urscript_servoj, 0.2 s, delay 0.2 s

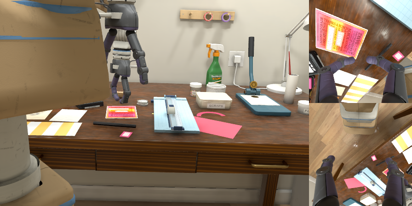R joints 107 -14 -91 94 -84 15 108, 283 20 215, 0 0 -100, 0 100 0, 126, tips 0 -74 146, 0 74 147. L joints 93 16 -124 65 -62 18 -144, 460 245 57, -6 0 -100, -27 -96 2, 25, tips 0 21 130, 0 -20 130. Torso joints 504. Camera -125 -477 336, 69 66 -29, 70 -72 3
servoj([1.8698, -0.2367, -1.5932, 1.6342, -1.4643, 0.2638, 1.8820]) # right
rq_move(0) # right
set_thumb([0.000, -0.074, 0.146]) # right
set_index([0.000, 0.074, 0.147]) # right
servoj([1.6254, 0.2719, -2.1683, 1.1338, -1.0753, 0.3187, -2.5058]) # left
rq_move(205) # left
set_thumb([0.000, 0.021, 0.130]) # left
set_index([0.000, -0.020, 0.130]) # left
set_torso([0.504])

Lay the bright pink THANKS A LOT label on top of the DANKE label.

servoj([1.8702, -0.2376, -1.5933, 1.6334, -1.4643, 0.2638, 1.8820]) # right
servoj([1.5705, 0.2283, -1.9865, 1.2018, -1.1990, 0.2691, -1.9948]) # left
set_index([0.000, -0.021, 0.130]) # left
